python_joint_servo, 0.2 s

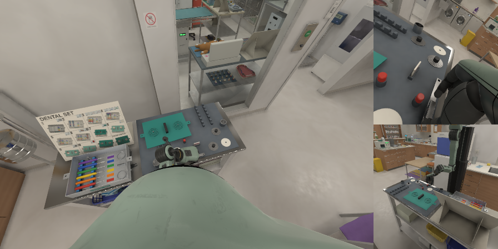R joints -13 -13 123 -40 -104 84, 416 -59 900, 11 0 -99, 14 -99 2, 30, tips 19 22 149, 19 90 150, 8 53 89, -13 48 79. Torso joints 730. Base. Camera 101 -8 1699, 57 -6 -82, -11 -99 0
arm.servo_j([-0.218, -0.222, 2.153, -0.695, -1.808, 1.467])
arm.gripper.move(0.030)
arm.move_thumb(0.019, 0.022, 0.149)
arm.move_index(0.019, 0.090, 0.150)
arm.move_middle(0.008, 0.053, 0.089)
arm.move_ring(-0.013, 0.048, 0.079)
torso.move(0.730)
base.move(0.000, 0.000, 0.000)

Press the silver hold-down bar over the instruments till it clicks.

arm.servo_j([-0.223, -0.230, 2.129, -0.691, -1.786, 1.492])
arm.gripper.move(0.034)
arm.move_thumb(0.019, 0.020, 0.149)
arm.move_index(0.019, 0.093, 0.150)
